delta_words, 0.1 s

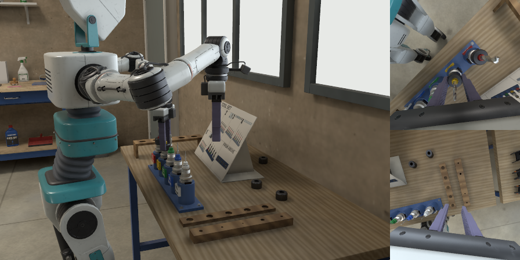R 61 287 1100, 0 100 0, -6 0 -100, 40. L -128 439 1516, 0 100 0, 29 0 96, 42. Base. Camera 580, 0 24 97, 100 1 0

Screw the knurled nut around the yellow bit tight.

L cw 1 open 22 B500500500
